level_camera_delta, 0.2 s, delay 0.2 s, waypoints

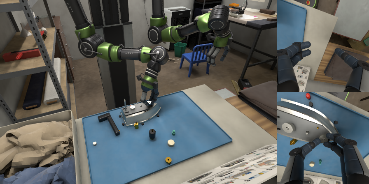R 33 539 645, 0 100 -1, 70 1 71, 10, tips 0 -14 144, 12 16 146, -12 8 144. L 387 401 784, 0 100 0, 84 0 54, 60, tips 0 39 137, 12 -38 138, -12 -38 138. Base. Camera 1419, -2 59 81, 100 4 0

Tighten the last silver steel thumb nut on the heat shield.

R500500500500500500493t500502499i500499500m500501500 L500500500500500500501t500500500i500501500m500501500 B500500500
